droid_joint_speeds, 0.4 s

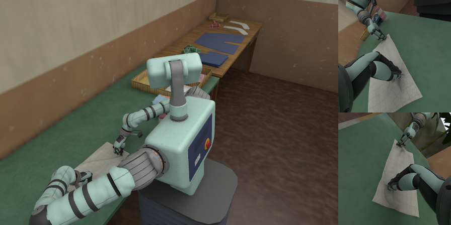R joints 42 44 -56 109 75 -62 9, 403 -60 23, 0 0 -100, 32 95 0, 0, tips 12 35 106, 18 40 105, 3 40 106. L joints 52 66 -72 105 110 -45 -38, 408 183 22, 1 0 -100, -9 100 0, 0, tips 11 -35 105, 18 -39 104, 2 -40 106. Torso joints 256. Base. Camera -261 648 1016, 37 -71 -60, -88 -47 2

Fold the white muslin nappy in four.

[0.00, -0.03, 0.00, -0.06, -0.01, 0.04, -0.06, 1.00, 0.000, 0.000, 0.000, 0.000, 0.000, 0.000, 0.000, 0.000, 0.000, 0.01, -0.05, 0.00, -0.09, 0.05, -0.04, -0.03, 1.00, 0.000, 0.000, 0.000, 0.000, 0.000, 0.000, 0.000, 0.000, 0.000, 0.000, 0.000, 0.000, 0.000]
